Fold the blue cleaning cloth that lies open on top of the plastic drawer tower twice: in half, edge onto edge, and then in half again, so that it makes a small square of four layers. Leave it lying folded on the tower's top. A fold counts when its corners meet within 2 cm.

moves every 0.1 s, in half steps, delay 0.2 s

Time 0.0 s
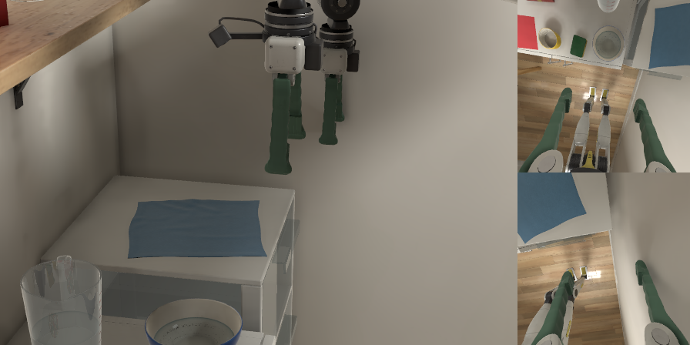C522 R535641642500600500518500598124e547548574 L509609525500600500518500598124e527519458

hold
R504514500499500498500 L500512500499500498500
R513552499499500492500e488544503 L502532499e482528499
R524594496498500486500e477584503 L502550499499500498500e467546495
R532618493497500484500e477608501 L499556498499500498500e465554494
R524604496498500486500e484594503 L496552502501500497500e472548497
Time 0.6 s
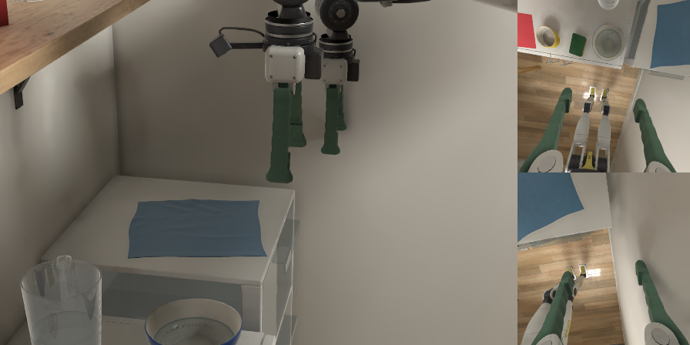C522 R538650642505600499518500598124e546551575 L510614525501600499518500598124e526521458

R526588495497500488500e486582504 L504566500499500494500e475560502
R522560495499500492500e485566500 L510558498499500492500e477560503
R508522499e490530498 L504524500
hold
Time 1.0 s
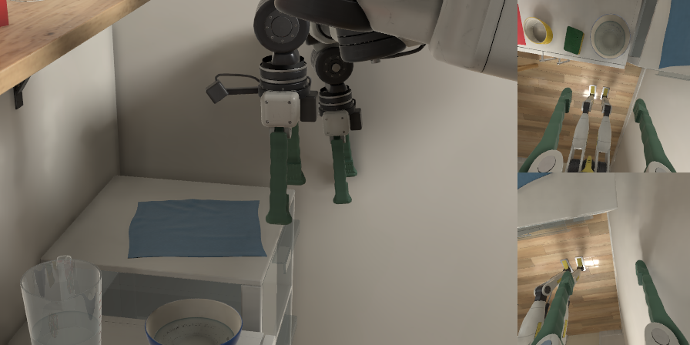C522 R544672640515599497518500598124e542574576 L510629525505600499518500598124e518535457

hold
hold
hold
R459498507500500504478 L500502500
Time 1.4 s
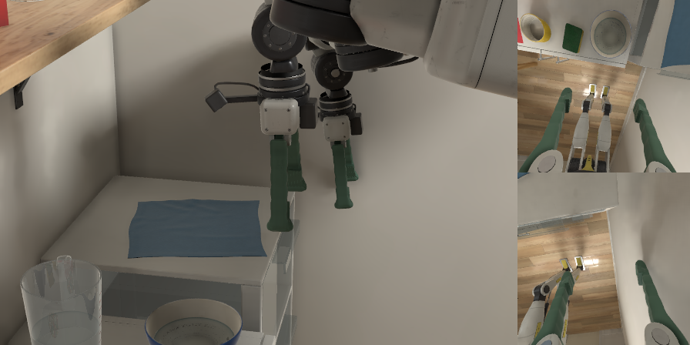C522 R544673640516599497518500598124e541577575 L510629525506600499518500598124e517538457

R418492512501498508460
R402488510500496511460
R403490507501496513460e494468527
R404492505500496515460e495466524
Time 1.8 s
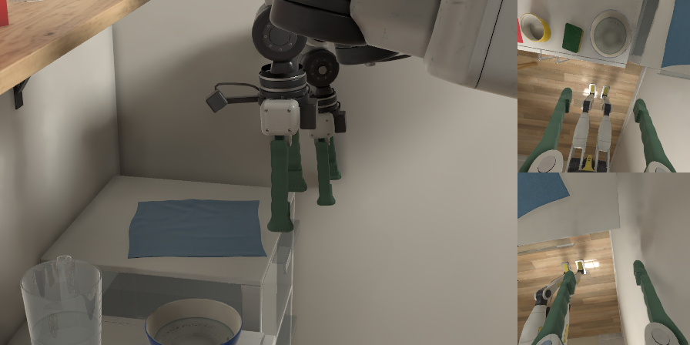C522 R533672642512599498517500599110e540575578 L510630525506600499518500598124e517538457

R402490501501496517460e496476521
R402490499502496519460e498484516
R398490496501494522461e499486513
R401492493501492523500e498490512
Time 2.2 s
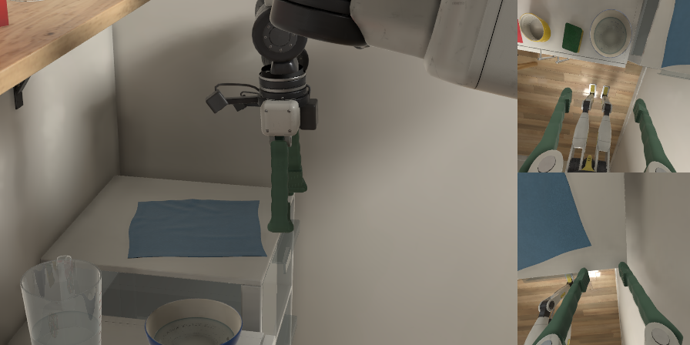C522 R511670643502600498513501599054e539569583 L511630525506600499518500598124e517538457

R401492493501494523500e500492509
R401490488502494525500e499494507
R404494485500492526500e502500504
R407494486500492526500e503500503
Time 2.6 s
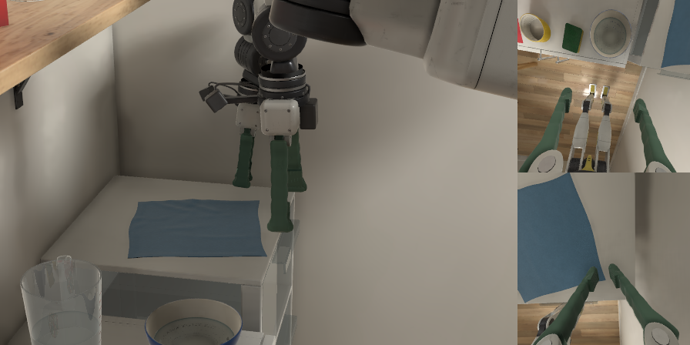C522 R489668641486599499508502600022e539566587 L510630525506600499518500598124e517538457

R409498485502494525500e501506506
R406498484503492527500e502508506
R402500481502492530500
R401502482500492530500
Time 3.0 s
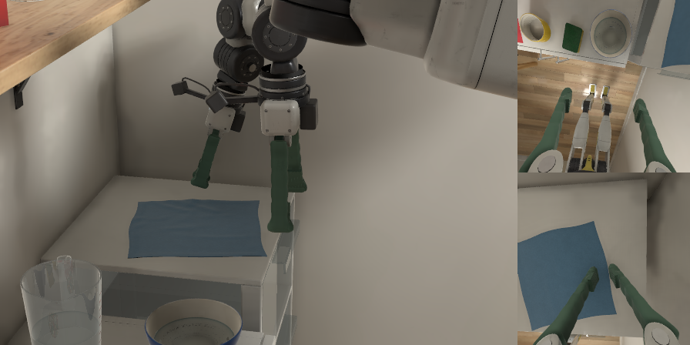C522 R468666638468595499502502600022e540567589 L510630525506600499518500598124e517538457

R403502483502492530500
R422504486502494525500
R448504490502496519500
R472502495500498511500
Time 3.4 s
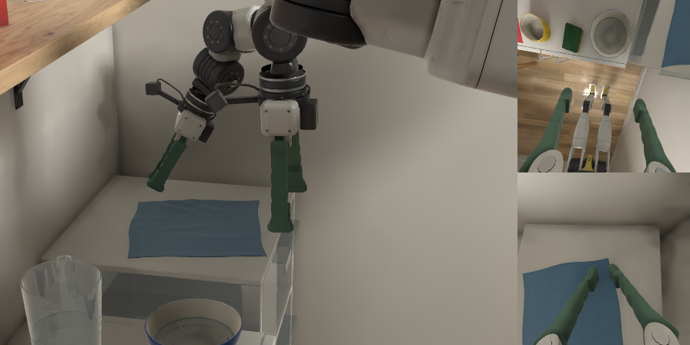C522 R447666634450586497496501600022e541571594 L510630525506600499518500598124e517538457

hold
hold
hold
hold
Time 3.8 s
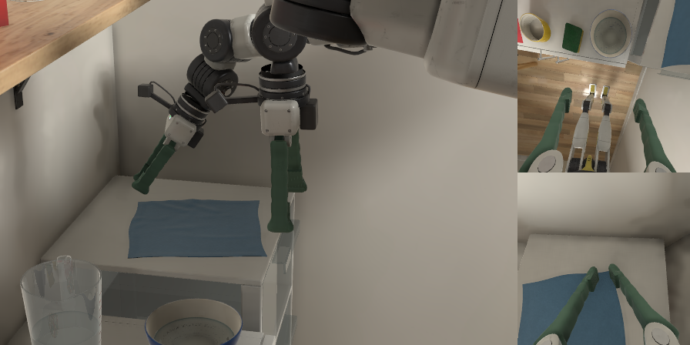C522 R442666633445583497495500600022e542574597 L511630525506600499518500598124e517538457

hold
hold
R501502502
hold
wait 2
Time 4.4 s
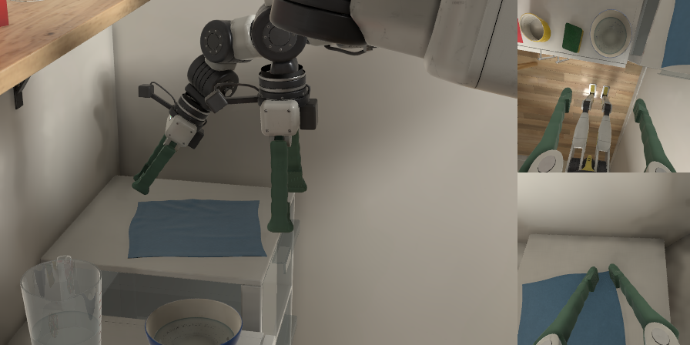C522 R442667633445583497495500600022e542574597 L510630525506600499518500598124e517538457

hold
Re499508494
Re499516487
hold
Re502518488
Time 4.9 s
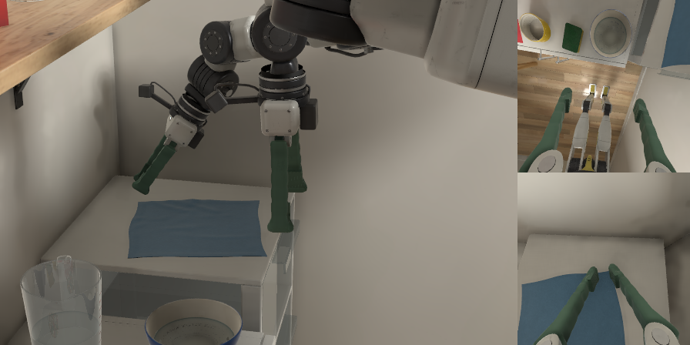C522 R442667633444583497494500600022e542576596 L511630525506600499518500598124e517539457

Re504524483
Re504524483
Re503520486
Re504522485
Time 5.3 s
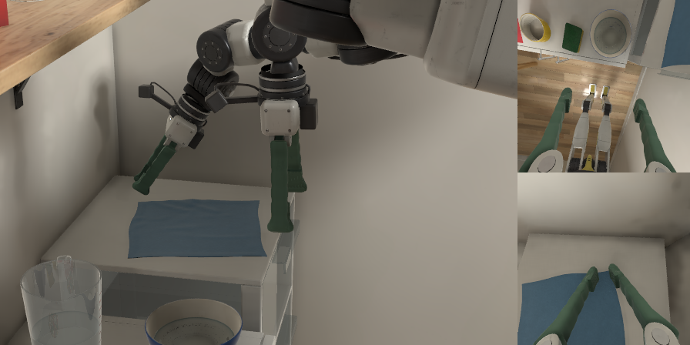C522 R442667633445583497494500600022e543579594 L511630525506600499518500598124e517538457

Re504524485
Re507526486
Re507528486
Re508528488
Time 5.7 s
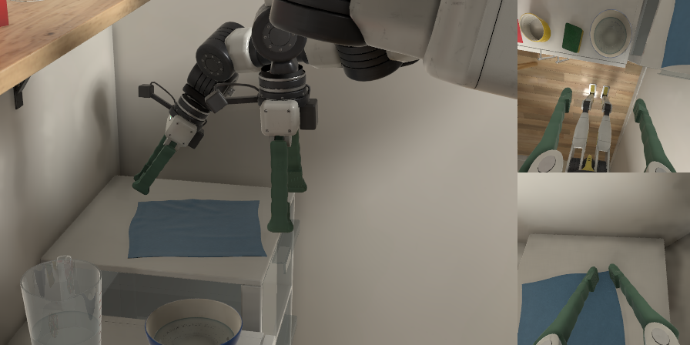C522 R442667633445583497495500600022e544584591 L510630525506600499518500598124e517538457

Re509530490
Re510530489
Re512530493
Re513530494
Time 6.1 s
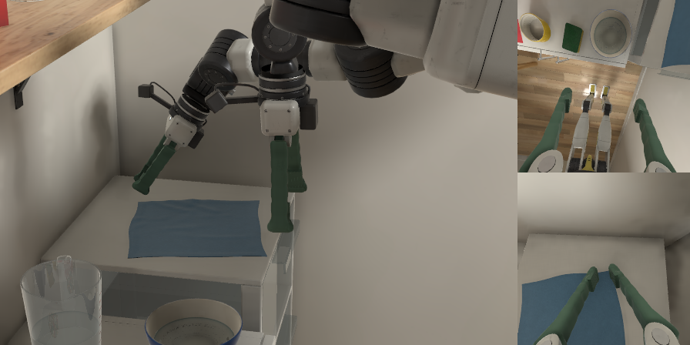C522 R442667633445583497495500600022e545590589 L510630525506600499518500598124e517538457

Re514532496
Re514534498
Re515532500
Re516530502
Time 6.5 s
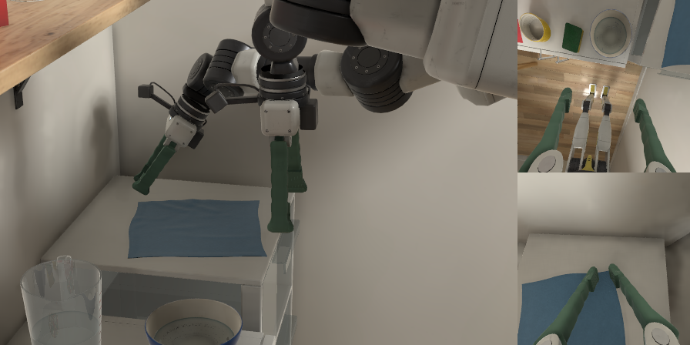C522 R442667633445583497495500600022e548596588 L511630525506600499518500598124e517538457

Re518528505
Re517526508
Re517526508
Re516524511
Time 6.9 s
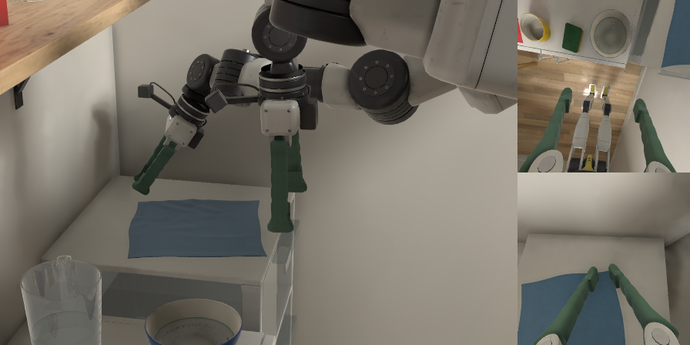C522 R442667633445583497495500600022e552604589 L510630525506600499518500598124e517538457

Re516522513
R498498501499498503500e515518515
Re512514512
R500500500
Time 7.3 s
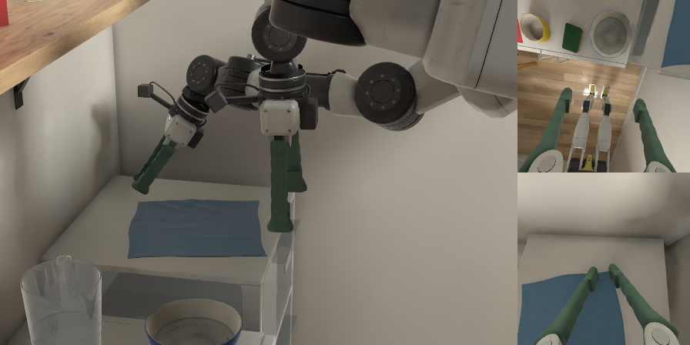C522 R442667633445583497495500600022e555607591 L510630525506600499518500598124e517538457

hold
hold
hold
R498530501
R496556502500502500500
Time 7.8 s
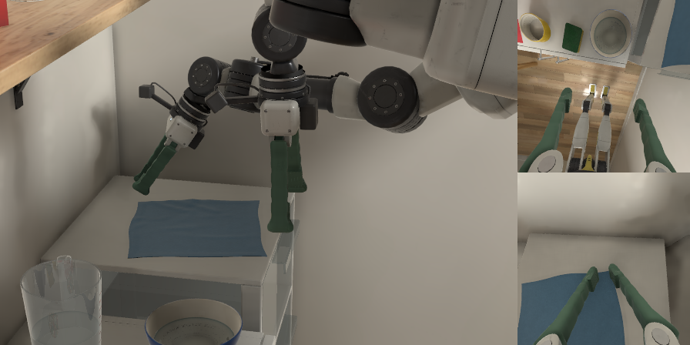C522 R442667633444583496494500600022e556609592 L510630525506600499518500598124e517538457

R498552501
R498530501
R503522497
R503524497
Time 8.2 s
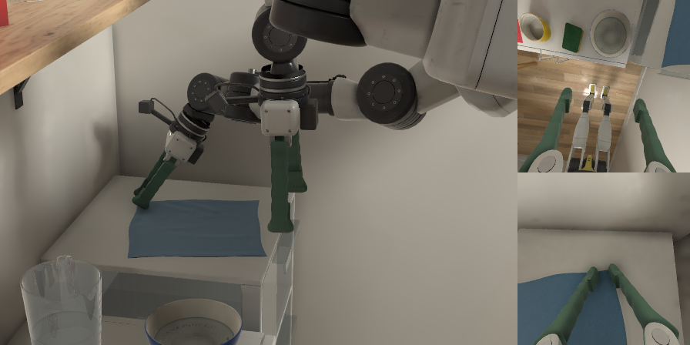C522 R441675633444583497495500600022e556608595 L511630525506600499518500598124e517538457

hold
hold
R502516495499500498490
R502512490499500498490
R503510486498500496490
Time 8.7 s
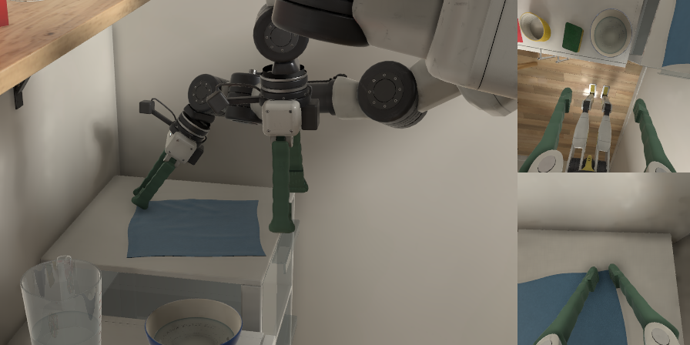C522 R441675633443582497495500600021e556608595 L511630525506600499518500598124e517539457

R503510488499500498491
R502508488499498498494
R502508488499498498494
R501506493
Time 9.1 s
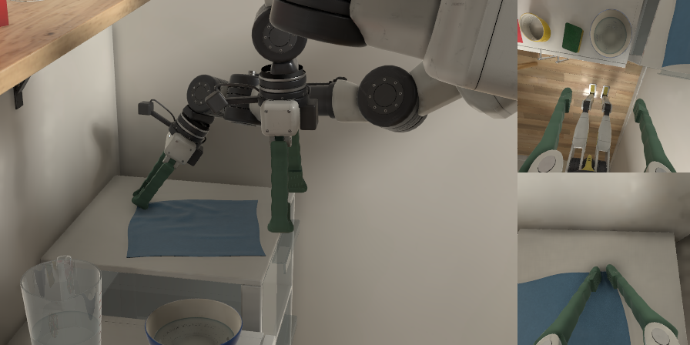C522 R441675632444583498495500600011e556609593 L511630525506600499518500598124e517539457

R502504495
hold
hold
hold
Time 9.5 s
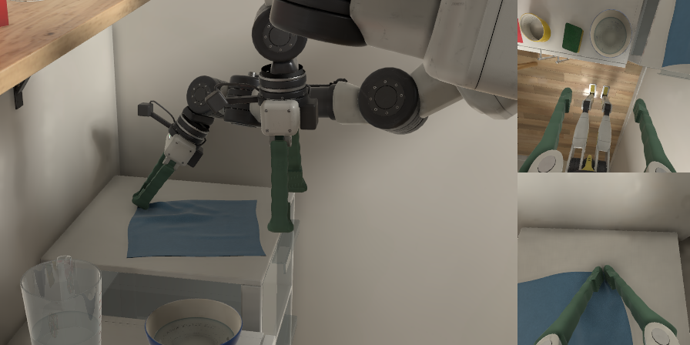C522 R441675630444583497494500600002e557610592 L511630525506600499518500598124e517539457

R508480494498500496500
R517454488499500492500
R525434478500500491500
R538426468502502490500
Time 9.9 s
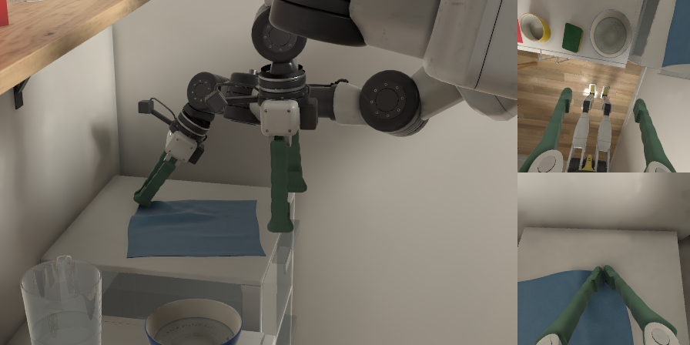C522 R443672630446584497495501600002e557610591 L510630525506600499518500598124e517539457

R550428454500502491500
R553436440500500489500
R544452424500498489500
R526468415500498489500
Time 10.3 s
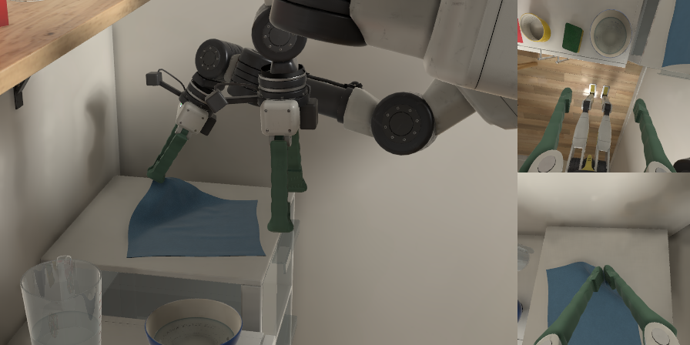C522 R452656622451587498496500600002e561617585 L511630525506600499518500598124e517538457

R493490418500500489500
R461510430498500490500
R450524439498500490500
R456536445500500489500
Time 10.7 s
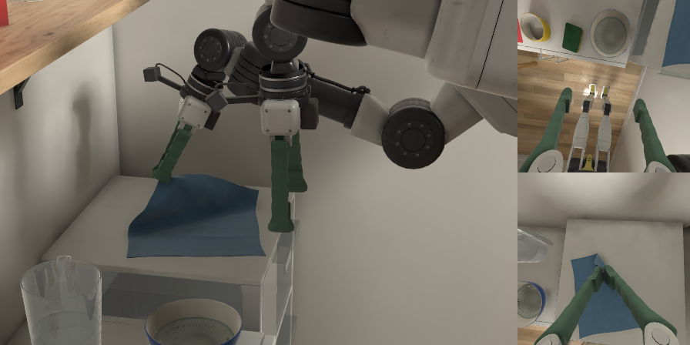C522 R454651605457590499496499600002e563620582 L511630525506600499518500598124e517538457

R469548448500500491500
R480552454499500494500
R492534471
hold
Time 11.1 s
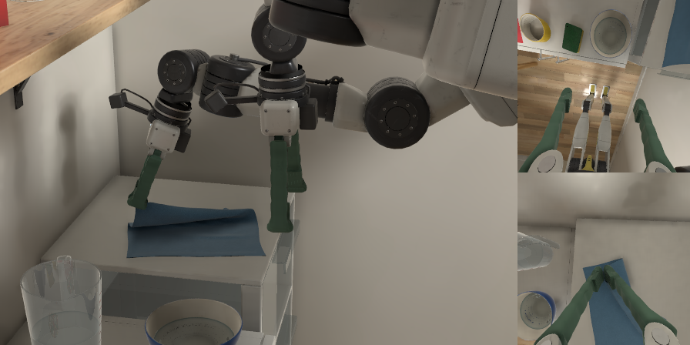C522 R445661593465594498496500600002e555610578 L510630525506600499518500598124e517538457

hold
R500502500
hold
hold
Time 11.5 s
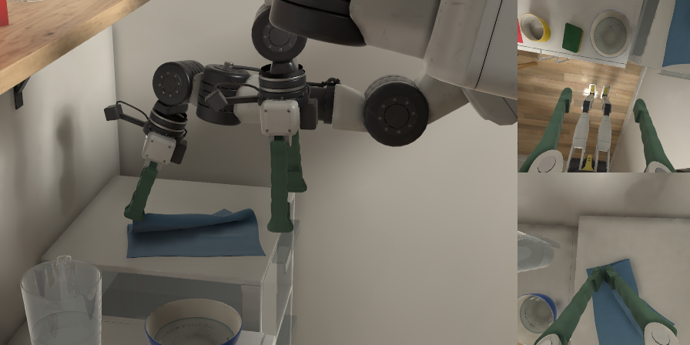C522 R445663591465594498496500600002e554608577 L510630525506600499518500598124e517538457

R497524484
R495548469
R495550474
R496538486500500500512
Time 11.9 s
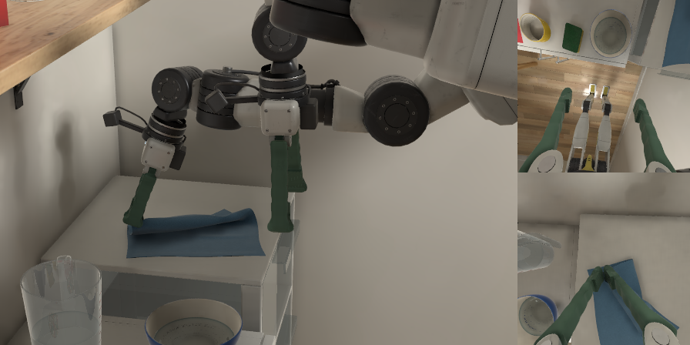C522 R444667588465594498496501600002e554608576 L511630525506600499518500598124e517538457

R500522489
R502506488500500500520e500496489
R501498487
R499496487
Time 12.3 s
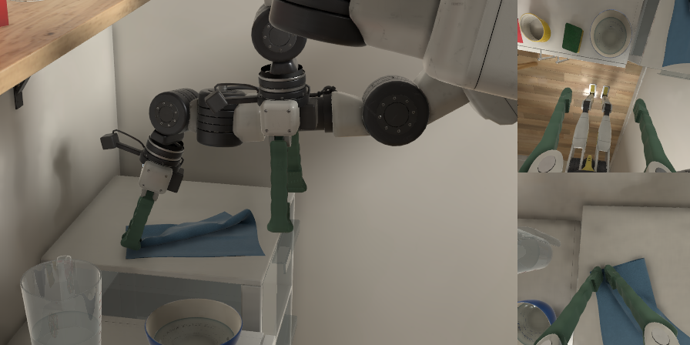C522 R444674585466594498496501600011e553607574 L510630525506600499518500598124e517538457

hold
R500500500
hold
hold
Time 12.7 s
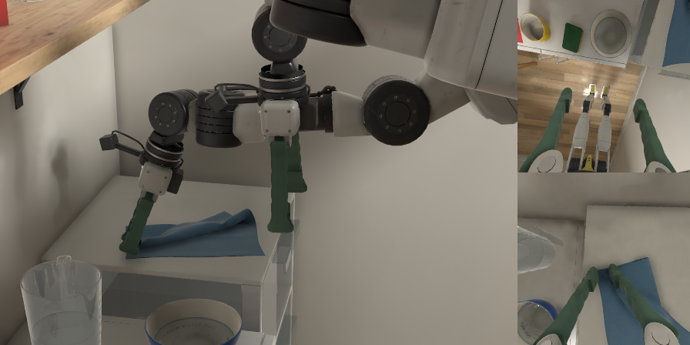C522 R444674583466594498496501600022e553607572 L510630525506600499518500598124e517538457

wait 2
R501486497
R504470498500498500500
R522458516502486499500
R545452539501474497503
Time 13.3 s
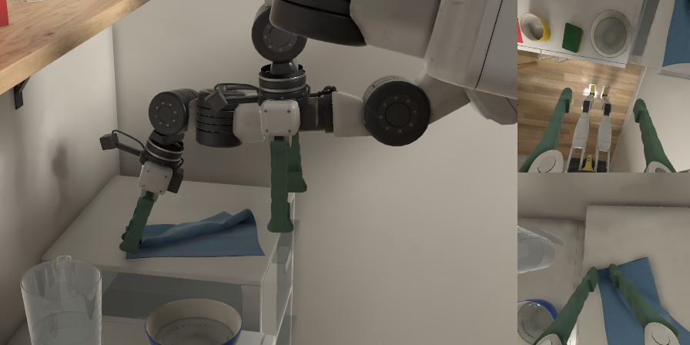C522 R444672583465594498496501600022e554607572 L510630525506600499518500598124e517538457

R560460557501470497500
R566474567501470497504 L501500502
R571488567500468496500
R571492567500468496500
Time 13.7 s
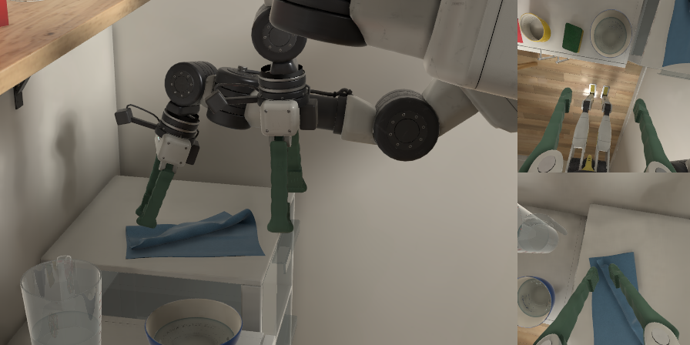C522 R452663590467594494480499598023e559615576 L510630525506600499518500598124e517538457

R571498569501470497500
R573504568501470497500
R573512568500468496500
R568518566500468496500
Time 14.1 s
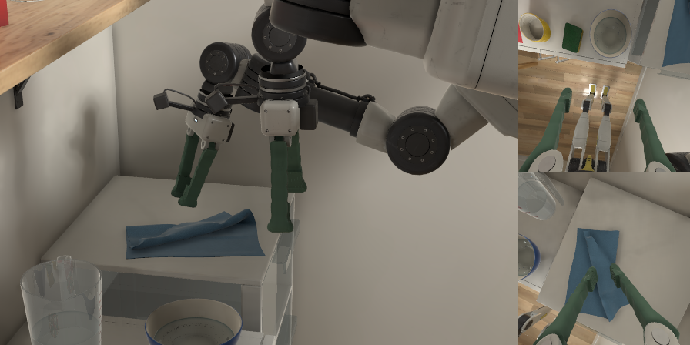C522 R468660605470595487458499591026e567623582 L510630525506600499518500598124e517538457

R550528550501470497500
R532532530501472497500
R516522513501482497500
hold
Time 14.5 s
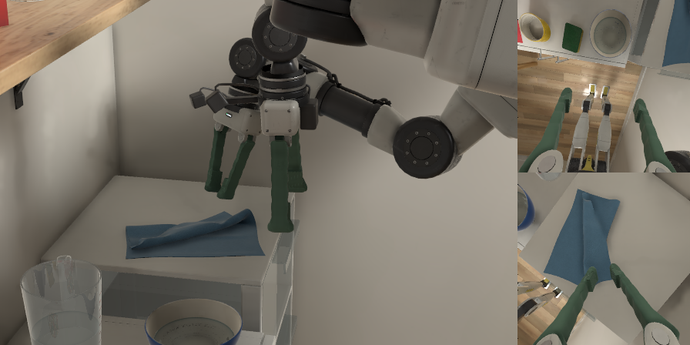C522 R482664618475595481438499578026e571627586 L511630525506600499518500598124e517538457

hold
hold
hold
R496526502500504500500
R493548503500508500500
